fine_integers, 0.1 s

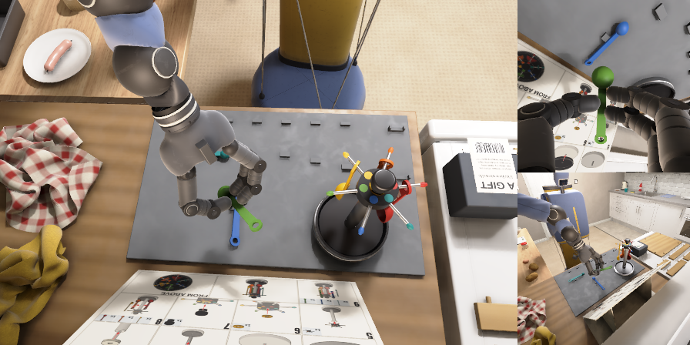R 874 -57 989, 32 40 -86, -76 65 3, 6, tips 0 -17 159, 15 13 160, -15 12 160. Base. Camera 1040 48 1555, -37 -12 -92, -21 98 -5
87389,-5678,98934,-10930,24059,3351,632,0,-1651,15868,1517,1263,16002,-1517,1199,16021,0,0,0

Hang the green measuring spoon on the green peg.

87543,-4094,99339,-13536,22275,5303,0,0,-1148,15566,1517,925,15851,-1517,705,15735,2,3,4
